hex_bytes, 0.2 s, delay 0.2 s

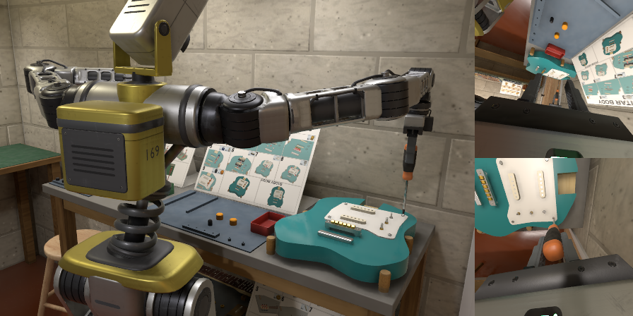R 475 276 1070, 0 100 0, 42 0 91, 29. L -137 238 1173, 67 70 -25, 35 0 94, 46. Base. Camera 503, 0 26 97, 100 -1 0

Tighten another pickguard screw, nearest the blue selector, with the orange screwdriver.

7FD7F583F7FB801671FF880080080080080080093D800800800
